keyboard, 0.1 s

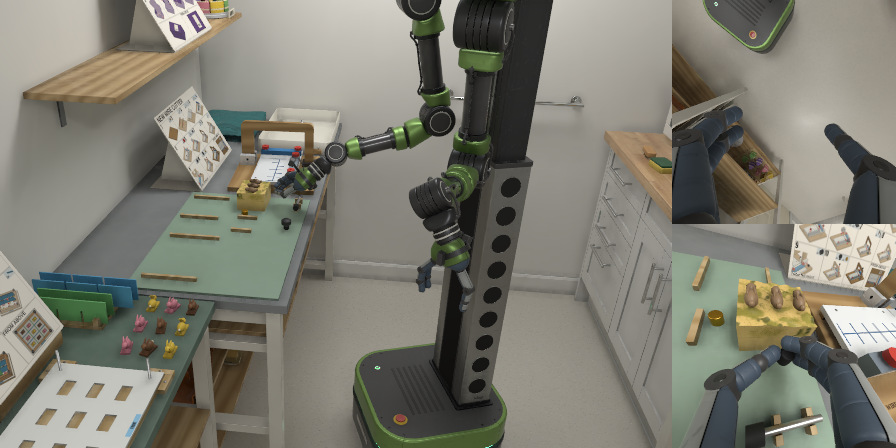R -168 876 1942, -78 51 37, 22 -33 92, 5, tips 0 -12 144, 12 5 143, -12 15 147. L 271 804 1215, -1 100 6, 71 5 -70, 90, tips 0 55 146, 12 -53 147, -12 -53 147. Base. Camera 949, 1 46 89, 100 -3 0

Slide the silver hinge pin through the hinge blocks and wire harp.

R> a17 r14 s10 k5 e2 l2 x5 thumb 0 0 1 middle 0 1 1 L> a28 f5 w1 e5 j1 x19 thumb 0 -4 0 index 0 3 0 middle 0 3 0
